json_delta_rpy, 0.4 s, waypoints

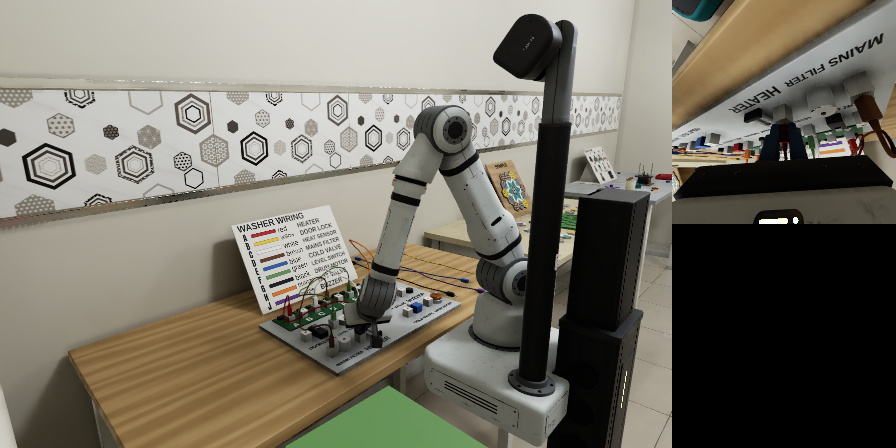R 332 234 875, 59 -34 -73, 50 86 0, 12. Base. Camera -384 958 1415, 72 -65 -25, -68 -73 -3

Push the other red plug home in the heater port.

{"arm": {"position": {"x": 1.6, "y": -0.6, "z": -1.1}, "rotation": {"roll": 0.1, "pitch": 0.1, "yaw": 0.0}, "grip": 0.24}}
